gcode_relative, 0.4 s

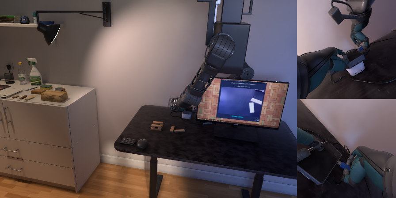R 137 -355 55, -15 -3 -99, 15 -99 1, 6, tips 18 32 106, 19 60 108, 7 46 63, -10 43 55. L 253 -270 54, -19 -36 -91, 4 93 -38, 0, tips 33 -78 95, 28 -108 122, 5 -40 64, -10 -38 59. Base. Camera 106 1473 820, 22 -91 -35, -97 -24 2

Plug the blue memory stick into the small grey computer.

T1 G91 G1 X0.4 Y1.0 Z-0.5 A0.0 B0.0 C0.0 S0.0
T2 G91 G1 X-0.1 Y-0.2 Z0.9
T2 M100 (index) 0.0 -1.0 -0.4
